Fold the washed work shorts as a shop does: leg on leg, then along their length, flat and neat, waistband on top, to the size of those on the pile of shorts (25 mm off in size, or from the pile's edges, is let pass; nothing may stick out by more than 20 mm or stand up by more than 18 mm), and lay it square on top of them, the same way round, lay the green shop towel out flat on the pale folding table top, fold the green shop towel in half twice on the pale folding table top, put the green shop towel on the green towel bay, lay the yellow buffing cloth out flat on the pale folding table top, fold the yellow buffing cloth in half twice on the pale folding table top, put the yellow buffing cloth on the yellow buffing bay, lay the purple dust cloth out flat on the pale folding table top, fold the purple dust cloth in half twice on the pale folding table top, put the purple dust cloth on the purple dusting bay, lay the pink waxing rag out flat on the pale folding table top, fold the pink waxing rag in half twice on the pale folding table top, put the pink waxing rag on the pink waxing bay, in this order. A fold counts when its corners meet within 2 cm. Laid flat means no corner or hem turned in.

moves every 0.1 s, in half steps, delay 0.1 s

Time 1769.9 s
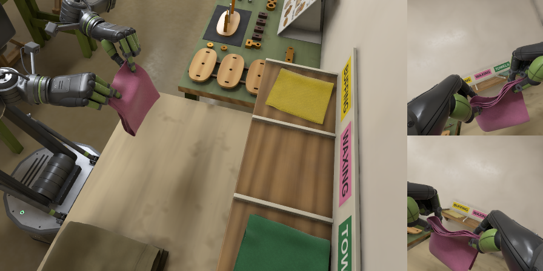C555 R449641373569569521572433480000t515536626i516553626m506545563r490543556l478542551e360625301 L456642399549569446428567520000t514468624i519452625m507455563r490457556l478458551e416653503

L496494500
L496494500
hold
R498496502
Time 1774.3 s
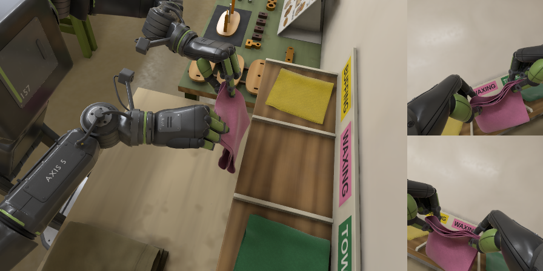C555 R511624337572566520569430481000t515536626i516553626m506545563r490543556l478542551e415617268 L518624363548569446428566520000t514468624i519452625m507455563r490457556l478458551e474642465

R554490489498500492500 L554486489
R550496489500500492500e520504513 L552492489500500502500
R548494489500500492500 L548496491
R548494489498500492500 L548496491
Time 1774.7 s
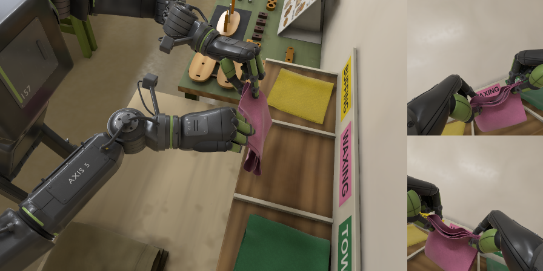C555 R523622335576563520565427482000t515536626i516553626m506545563r490543556l478542551e420618271 L530622361546570446427565521000t514468624i519452625m507455563r490457556l478458551e476639461

R548498489498500492500 L548494489500500500500
R548498487498500492500 L548494489500498502500e509482478
R548500485498502492500 L548496491
R550498485498502492500 L546496491500500502500
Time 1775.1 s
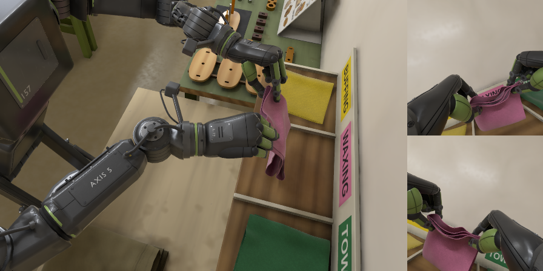C555 R534622332579559519562423483000t515536626i516553626m506545563r490543556l478542551e424620275 L541621358546571446426564520000t514468624i519452625m507455563r490457556l478458551e478636456

R552500487498500492500 L546498489
R552500487498500492500e527510527 L546496491500500502500
R550502485500500494500 L544500491
R550502485500500494500 L542502489502500502500
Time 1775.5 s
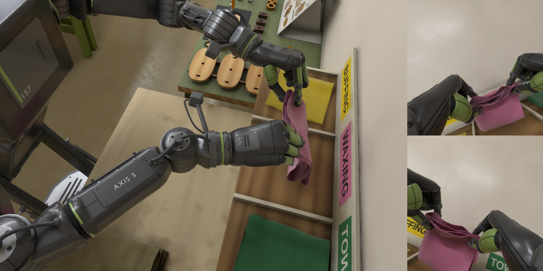C555 R546622329582555518557420485000t515536626i516553626m506545563r490543556l478542551e429622280 L551622355544572446425562521000t514468624i519452625m507455563r490457556l478458551e479633451

R550506487498502492500 L542508489
R546508487 L538508491500498502500
R540508487498500494500 L534512491
R530506489 L528508493
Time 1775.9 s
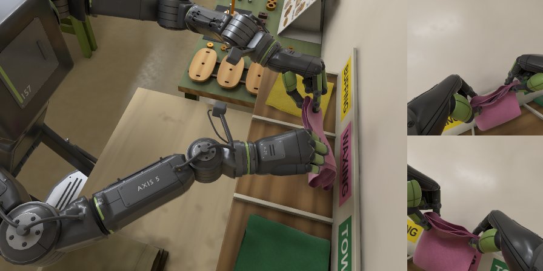C555 R558624325584552517554417485000t515536626i516553626m506545563r490543556l478542551e434626287 L560624353543573447423561521000t515469624i519452625m507455563r490457556l478458551e480631445

R520504491500502496500 L520504495500500500500
R508498496 L508500498
hold
hold
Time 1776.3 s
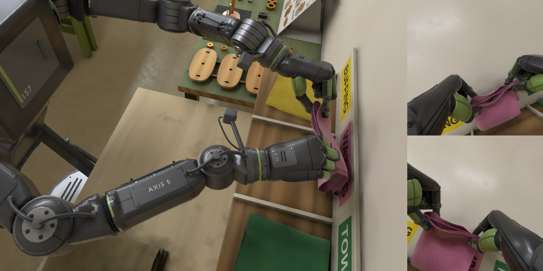C555 R562625324585550517553416485000t515536626i516553626m506545563r490543556l478542551e437629291 L564625351543573447423561521000t515469624i519452625m507455563r490457556l478458551e480629440

hold
hold
R498498500
hold
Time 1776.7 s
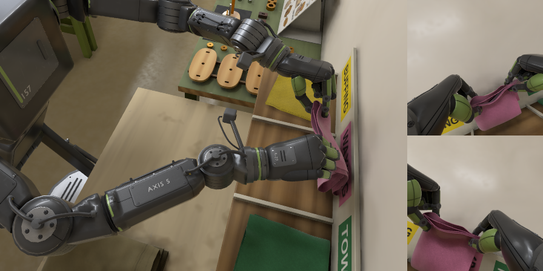C555 R562625324585550517552416485000t515536626i516553626m506545563r490543556l478542551e437629291 L564625351543573447423561521000t515469624i519452625m507455563r490457556l478458551e480630440

R502502500 L500502502
R504508498 L504506500
R506516496 L508510500
R506518496 L508510498
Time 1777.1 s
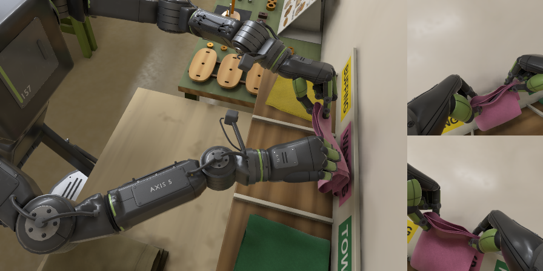C555 R563627324585550517552416485000t515536626i516553626m506545563r490543556l478542551e438630292 L566627351543573447423561521000t515469624i519452625m507455563r490457556l478458551e480630440

R504516496 L504512500
R498512498 L498512502500500498500
R492510500 L494510504500500496500
R486506500e496504496 L488506504500500496500
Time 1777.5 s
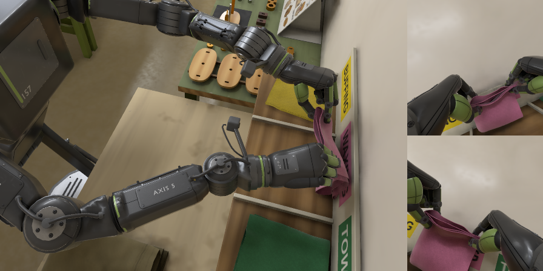C555 R564631323585550517553416485000t515536626i516553626m506545563r490543556l478542551e438634294 L567630351544573447424561521000t515469624i519452625m507455563r490457556l478458551e480631439

R478504503 L482506504500500494500
R472500505 L480504507500500494500
R470502507500498500500 L478506509498500494500e498514516
R472504507 L478504509498500494500
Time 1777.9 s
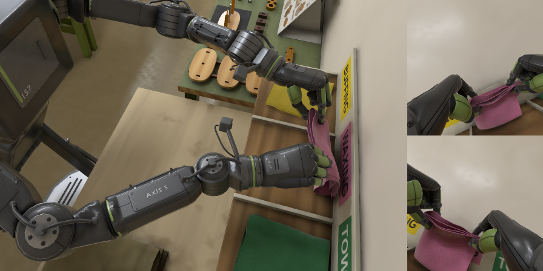C555 R560632324585550517552416485000t515536626i516553626m506545563r490543556l478542551e436635291 L564631352547571447426564521000t515469624i519452625m507455563r490457556l478458551e479635441

R476508507 L478508509498500496500
R478510507500500502500 L480508509498500496500
R480510507 L482508506500500494500
R480508505 L484508504
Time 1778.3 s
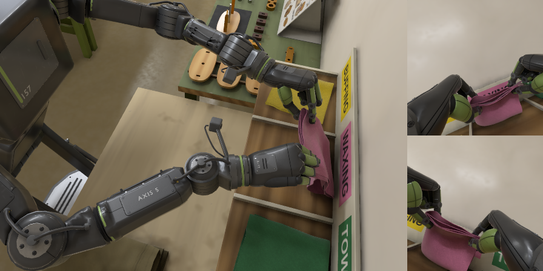C555 R555634326584551517553417485000t515536626i516553626m506545563r490543556l478542551e433636288 L560633353549568446429567520000t515469624i519452625m507455563r490457556l478458551e478639445

R482506504500500502500 L486506504500500496500
R486504502 L490504502
R492500502 L494502502
hold
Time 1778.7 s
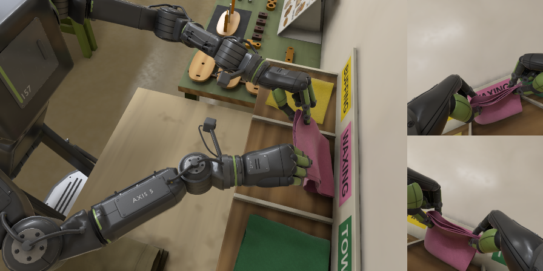C555 R552636326584552517554417485000t515536626i516553626m506545563r490543556l478542551e431637286 L558635353551567446430569520000t515469624i519452625m507455563r490457556l478458551e477642447

hold
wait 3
R496494502 L494496502
hold
hold
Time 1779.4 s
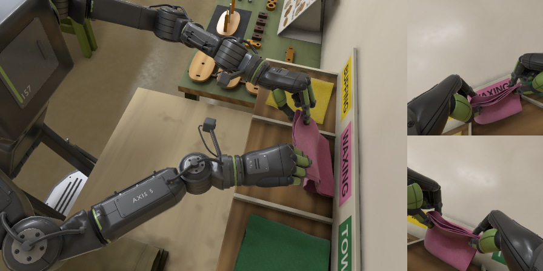C555 R552636326584552517554417485000t515536626i516553626m506545563r490543556l478542551e431637286 L558635354551567446430569520000t515469624i519452625m507455563r490457556l478458551e477642447

R496498500
hold
R496498500
R494500502 L494500502498500498500
R490502502 L490502502
R486506504500500502500 L488508502498500496500
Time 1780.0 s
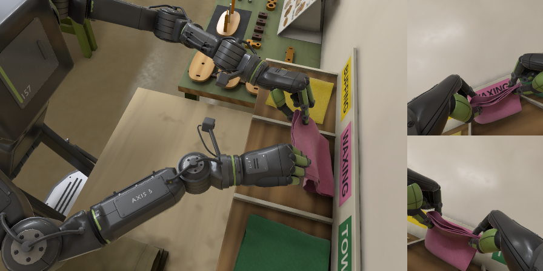C555 R552636327584552517554417485000t515536626i516553626m506545563r490543556l478542551e431637285 L557635354551566445431570519000t515468624i519452625m507455563r490457556l478458551e477643447

R482510504 L484510500498500494500
R480512507502500504500e494498492 L482514502498502494500
R480514505502500504500 L480514505498502494500
R480514505500500504500 L480516505
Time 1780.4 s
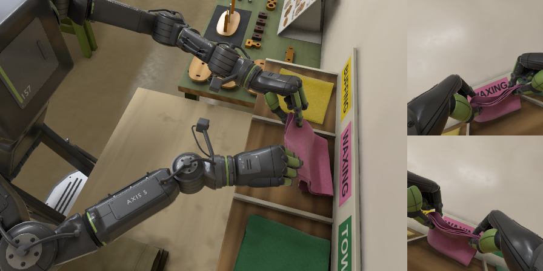C555 R548639327583553518556418484000t515536626i516553626m506545563r490543556l478542551e429638284 L555638354553563444434572519000t514468624i519452625m507455563r490457556l478458551e475648448

R482516506500500504500 L480518505498500496500
R482514506 L480518505498500496500
R480516507500500504500 L482520506500500496500
R478514507502500504500 L482516506500500496500
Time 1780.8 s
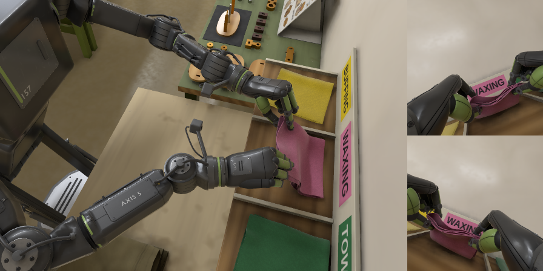C555 R545643328582555518558420484000t515536626i516553626m506545563r490543556l478542551e427639282 L551642355555561443436574518000t514468624i519452625m507455563r490457556l478458551e472653450

R480514507 L482518504
R480514505500500504500 L482518504498500496500
R480516505500500504500 L484518504
R484514504502500504500 L484516504
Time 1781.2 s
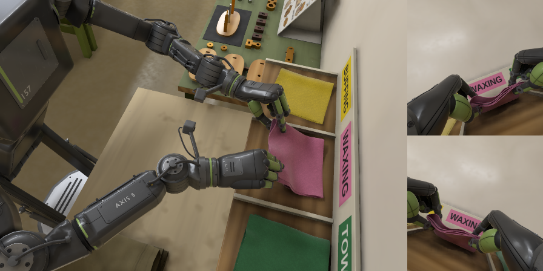C555 R540647329580558518560422483000t515536626i516553626m506545563r490543556l478542551e425641280 L547647356557559443438576517000t514468624i519452625m507455563r490457556l478458551e468660452

R486514504 L486514504500500498500
R490512502500500502500 L490512504
R490508502500500502500 L492508502
R494502502e502494498
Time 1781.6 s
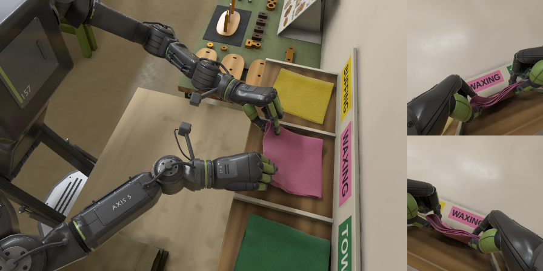C555 R538650330579559518561423483000t515536626i516552626m506545563r490543556l478542551e424642280 L545650357557559443438577517000t514468624i519452625m507455563r490457556l478458551e467662452

Le502496502
L498498502
hold
hold
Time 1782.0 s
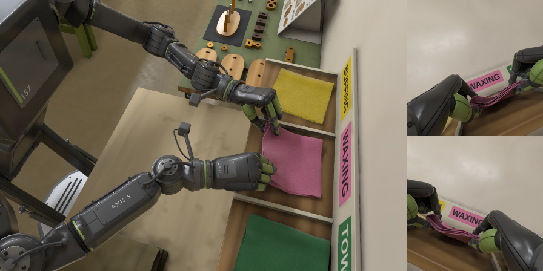C555 R538650330579559519562423483000t515536626i516552626m506545563r490543556l478542551e424641279 L545650357557559443438577517000t514468624i519452625m507455563r490457556l478458551e467662453

R496498502
R498496502t501513495i502489496m500500501r500500501 L500494500t501490498i500509497m500500501
R502492500t500505498i500499499m500499505r500499502l501499503 L502490500t501496499i498498500m500501505r500500503l501502502
R506488498t500495499i499509500m500498510r500498505l501497505 L504488500t500503500i497486501m500499507r500504506l500501504
R508488498t500491499i499513499m500500508r500498508l500498504 L506488498t501505500i497481501m500501509r500503508l500502505
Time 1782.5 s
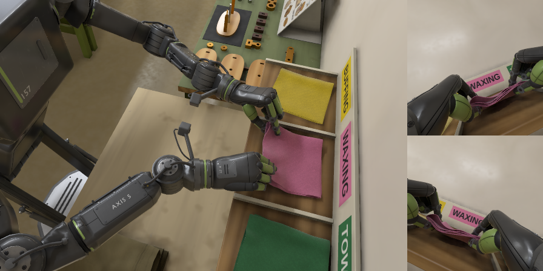C555 R539650330579559519562423483000t515537625i516554626m506544566r490542558l479541553e424641280 L546650357557559443438577517000t514468624i518450625m507456566r490457558l478460552e467661453

R504490500t500490499i499513499m500500506 L506490498t500506500i497483500m500501507
R500492500t500494500i499507500r500500504l500500502 Lt500503500i498492500m500500502r500500504l500500502
R492500502t500498500r500500502 L492500502t500501500i499499500m500500501l501500502
R482508506l500500502 L478508505i500501500
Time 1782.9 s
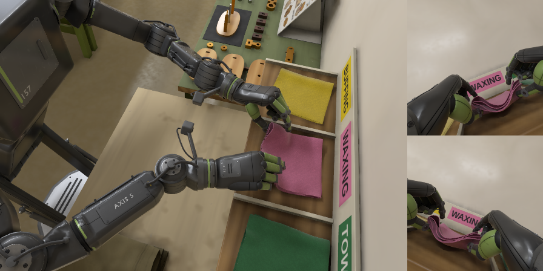C555 R540649330579559518562423483013t515527624i515567625m506544574r490540565l479539557e424640280 L547648356557559443438577517014t515473624i515432626m507456573r490460565l478461557e468661452

R472514509i500499500l500500502 L470514507l500500502
R466514509 L464516509l500500502
R460514511 L460512511
R456510513 L456510513
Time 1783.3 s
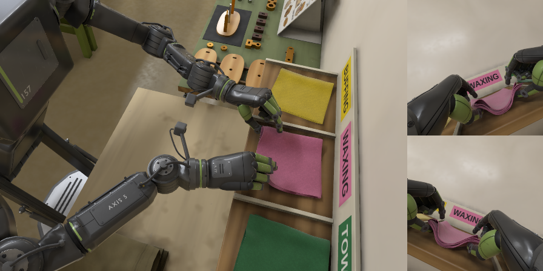C555 R535652331579559518562423483013t515527624i515566626m506544574r490540566l478539559e422643278 L542651357557559443438577517014t515474624i515433626m507457574r490460566l478461559e465664454

R452502513e480500485 L452500515e485512524
R450488513 L450490517
R458484509 L460486513
L480492507
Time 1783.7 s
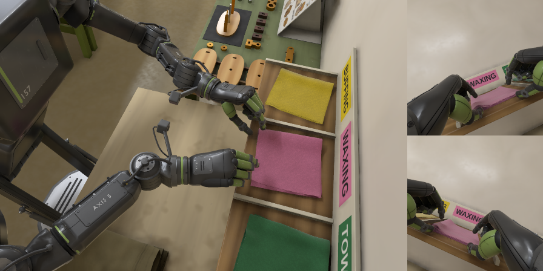C555 R525652334579559518561423483013t515527624i515566625m506544574r490540566l478539559e417644275 L532652360557559443438577517014t515474624i515433626m507457574r490460566l478461560e461667459

hold
R500500502 L500498500
hold
hold
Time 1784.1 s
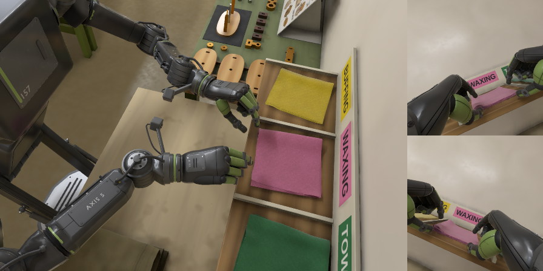C555 R523651334579559518562423483013t515527624i515566625m506544574r490540566l478539559e416644274 L530651361557559443438577517014t515474624i515433626m507457574r490460566l478461560e461668460

R484492502t500494500i500506500 L484494506t500505500i500494500
R472488503t500482500i500518500 L472492515500498500500t500517500i500483500
R454484501498500500500t500472500i500529500 L461488525t500528500i500472500
R438482498498502502500t500467498i500532498 L451484531502498498500t501529499i501471499e489498534
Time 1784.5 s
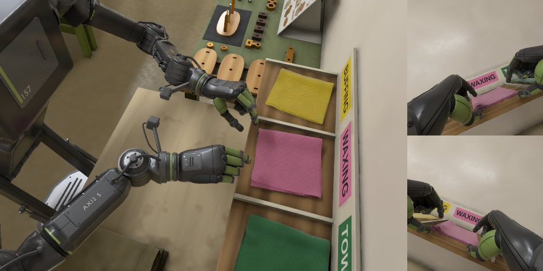C555 R520650334579559519562423483023t515520625i515573626m506544574r490540566l478539559e415643273 L527650362557559443438577517023t515479625i515426626m507457574r490460566l478461560e460668462

R432482494498502502500 L447484537502498498500t501522498i501480498
R434484488498502500500i500510498e461484473 L447486543502498500500t500513498i500490498
R436486484498502500500 L453486549502498500500
R438486482 L459486553502498500500
